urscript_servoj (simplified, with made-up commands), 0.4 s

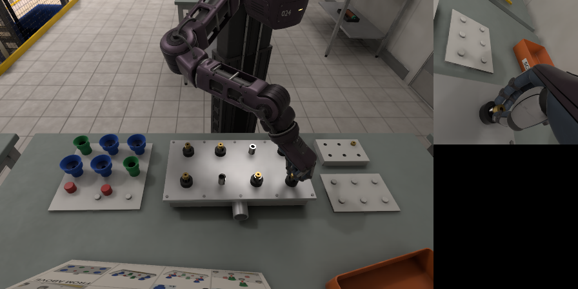R joints 39 64 -47 95 68 -50 -1, 519 -308 98, 3 -3 -100, 91 42 1, 7, tips 12 29 105, 20 48 105, 5 49 106, -9 36 47, -18 35 43. Torso joints 742. Base. Camera 706 -670 583, -56 38 -74, 53 85 3
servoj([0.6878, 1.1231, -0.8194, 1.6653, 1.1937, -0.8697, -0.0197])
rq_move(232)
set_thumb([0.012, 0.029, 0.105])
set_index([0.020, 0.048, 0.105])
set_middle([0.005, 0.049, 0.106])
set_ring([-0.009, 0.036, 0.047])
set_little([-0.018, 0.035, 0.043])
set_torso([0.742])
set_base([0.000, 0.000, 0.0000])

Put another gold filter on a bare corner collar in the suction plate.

servoj([0.6895, 1.1251, -0.8182, 1.6681, 1.1953, -0.8737, -0.0191])
rq_move(231)
set_thumb([0.012, 0.028, 0.105])
set_index([0.020, 0.049, 0.105])
set_middle([0.005, 0.050, 0.106])
set_base([0.000, 0.000, -0.0001])
